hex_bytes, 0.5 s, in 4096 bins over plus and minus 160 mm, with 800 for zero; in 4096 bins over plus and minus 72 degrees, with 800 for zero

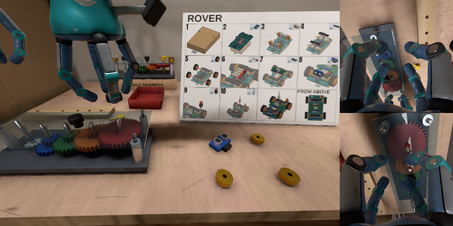R -105 75 200, 0 100 1, -81 0 -59, 39, tips 0 -26 123, 26 0 123, 0 26 123, -26 0 123. L -312 28 234, 0 100 0, -58 0 82, 36, tips 0 25 123, 24 0 123, 0 -25 123, -25 0 123. Base. Head -5 31. Camera 200, 0 52 86, 100 0 0

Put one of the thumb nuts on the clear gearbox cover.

7F47F8807800800800B1A8008008008008008008008008008008008007FA80B806800800800B668008008008008008008008008008008008008318766BE800800
